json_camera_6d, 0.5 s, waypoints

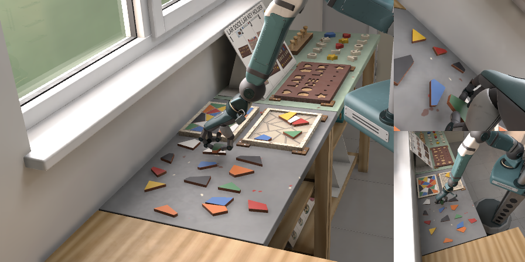R 63 60 1756, 6 91 41, -91 -11 39, 13, tips 17 27 107, 17 66 108, 6 44 67. Base. Camera 866, -8 -89 -44
{"arm": {"position": [0.063, 0.060, 1.756], "rotation": [-0.404, 0.402, -0.822, -0.912, -0.113, 0.393], "gripper": 0.013, "thumb": [0.017, 0.027, 0.107], "index": [0.017, 0.066, 0.108], "middle": [0.006, 0.044, 0.067]}, "base": [0.000, 0.000, 0.000]}

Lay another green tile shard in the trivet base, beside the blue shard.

{"arm": {"position": [0.119, 0.033, 1.802], "rotation": [-0.513, 0.389, -0.765, -0.856, -0.168, 0.488], "gripper": 0.010, "thumb": [0.017, 0.029, 0.106], "index": [0.017, 0.063, 0.107], "middle": [0.006, 0.045, 0.066]}, "base": [0.000, 0.000, 0.000]}
